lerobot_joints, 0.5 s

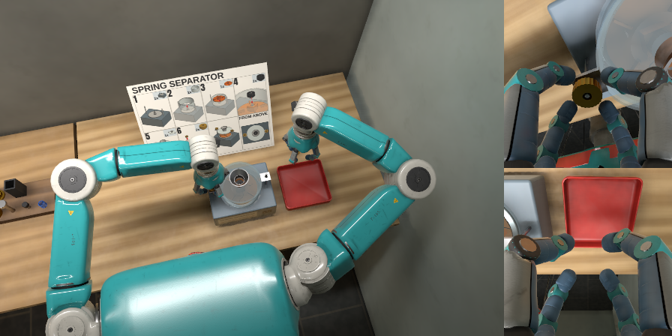R joints 78 85 -47 116 -71 105 9, 384 -341 219, 0 0 -100, -71 -71 0, 37, tips 0 -25 123, 25 0 123, 0 25 123, -25 0 123. L joints 115 18 -80 87 -68 83 23, 359 -80 164, -1 0 -100, 37 -93 0, 35, tips 0 24 123, 24 0 123, 0 -24 123, -24 0 123. Torso joints 354. Base. Camera -77 -110 1246, 39 -8 -92, -21 -98 -1
{"right_j1.pos": 78.0, "right_j2.pos": 84.5, "right_j3.pos": -46.8, "right_j4.pos": 116.2, "right_j5.pos": -70.7, "right_j6.pos": 105.1, "right_j7.pos": 9.0, "right_grip.pos": 29, "right_thumb_x.pos": 0.0, "right_thumb_y.pos": -25.1, "right_thumb_z.pos": 123.5, "right_index_x.pos": 25.3, "right_index_y.pos": 0.0, "right_index_z.pos": 123.2, "right_middle_x.pos": 0.0, "right_middle_y.pos": 25.1, "right_middle_z.pos": 123.4, "right_ring_x.pos": -25.3, "right_ring_y.pos": 0.0, "right_ring_z.pos": 123.1, "left_j1.pos": 115.3, "left_j2.pos": 17.6, "left_j3.pos": -80.4, "left_j4.pos": 87.1, "left_j5.pos": -68.5, "left_j6.pos": 83.0, "left_j7.pos": 23.1, "left_grip.pos": 28, "left_thumb_x.pos": 0.0, "left_thumb_y.pos": 24.2, "left_thumb_z.pos": 122.7, "left_index_x.pos": 23.9, "left_index_y.pos": 0.0, "left_index_z.pos": 123.0, "left_middle_x.pos": 0.0, "left_middle_y.pos": -24.0, "left_middle_z.pos": 123.0, "left_ring_x.pos": -24.1, "left_ring_y.pos": 0.0, "left_ring_z.pos": 123.2, "t1.pos": 353.9, "forward.pos": 0.0, "left.pos": 0.0, "turn_left.pos": 0.0}

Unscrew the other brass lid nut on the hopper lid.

{"right_j1.pos": 78.0, "right_j2.pos": 84.5, "right_j3.pos": -46.8, "right_j4.pos": 116.2, "right_j5.pos": -70.7, "right_j6.pos": 105.1, "right_j7.pos": 9.1, "right_grip.pos": 29, "right_thumb_x.pos": 0.0, "right_thumb_y.pos": -25.1, "right_thumb_z.pos": 123.5, "right_index_x.pos": 25.3, "right_index_y.pos": 0.0, "right_index_z.pos": 123.6, "right_middle_x.pos": 0.0, "right_middle_y.pos": 25.2, "right_middle_z.pos": 123.4, "right_ring_x.pos": -24.8, "right_ring_y.pos": 0.0, "right_ring_z.pos": 123.2, "left_j1.pos": 111.2, "left_j2.pos": 16.3, "left_j3.pos": -75.4, "left_j4.pos": 86.8, "left_j5.pos": -73.1, "left_j6.pos": 87.8, "left_j7.pos": -32.5, "left_grip.pos": 27, "left_thumb_x.pos": 0.0, "left_thumb_y.pos": 24.3, "left_thumb_z.pos": 122.7, "left_index_x.pos": 23.6, "left_index_y.pos": 0.0, "left_index_z.pos": 123.0, "left_middle_x.pos": 0.0, "left_middle_y.pos": -23.5, "left_middle_z.pos": 123.3, "left_ring_x.pos": -24.2, "left_ring_y.pos": 0.0, "left_ring_z.pos": 123.1, "t1.pos": 354.0, "forward.pos": 0.1, "left.pos": 0.0, "turn_left.pos": 0.0}
